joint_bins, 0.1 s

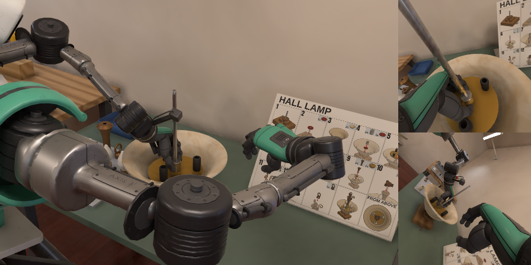R joints 83 83 -82 85 160 -70 -108, 490 -340 993, 35 47 -81, 0 86 50, 28, tips 15 25 124, 24 68 125, 6 69 125, -10 40 66, -21 39 60. L joints 102 10 -112 103 50 -82 144, 487 -68 867, 18 -27 -95, -83 -56 0, 33, tips 15 -23 124, 24 -71 125, 6 -70 125, -10 -41 66, -21 -39 59. Torso joints 238. Base. Camera -200 -813 1504, 64 61 -47, 69 -72 1

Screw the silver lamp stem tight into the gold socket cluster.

127 128 127 128 129 128 127 76 128 128 128 128 128 128 128 128 128 128 128 128 128 128 128 124 131 129 130 122 131 121 69 128 127 128 128 129 128 128 129 128 128 128 128 128 128 128 130 128 128 128
